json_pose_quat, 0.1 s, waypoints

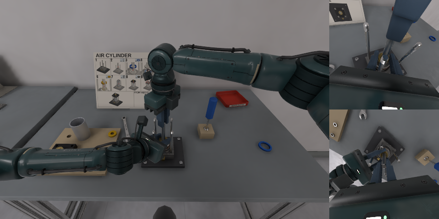R 468 4 169, 0 0 -100, 76 -64 0, 13. L 468 5 83, 71 -50 -50, -58 -82 0, 30. Base. Head 0 38. Camera 116 0 496, 79 0 -62, 0 -100 0
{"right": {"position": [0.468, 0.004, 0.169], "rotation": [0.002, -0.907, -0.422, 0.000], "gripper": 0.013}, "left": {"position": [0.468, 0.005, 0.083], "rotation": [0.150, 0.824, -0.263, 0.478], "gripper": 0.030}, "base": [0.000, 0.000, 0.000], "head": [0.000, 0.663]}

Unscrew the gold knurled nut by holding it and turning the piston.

{"right": {"position": [0.468, 0.005, 0.169], "rotation": [0.002, -0.963, -0.270, 0.000], "gripper": 0.000}, "left": {"position": [0.467, 0.005, 0.082], "rotation": [0.156, 0.824, -0.267, 0.474], "gripper": 0.000}, "base": [-0.001, 0.000, 0.000], "head": [0.002, 0.661]}
